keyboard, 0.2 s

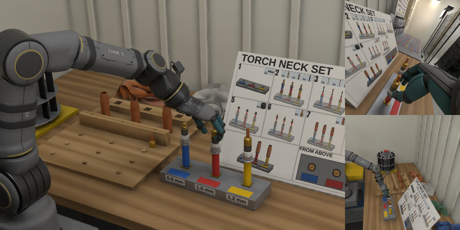R 59 639 1184, 22 92 33, 80 2 -59, 25, tips 13 20 104, 18 58 105, 4 58 105. Base. Camera 792, -2 45 89, 100 5 0

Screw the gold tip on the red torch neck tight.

> f2 s2 i3 q7 l2
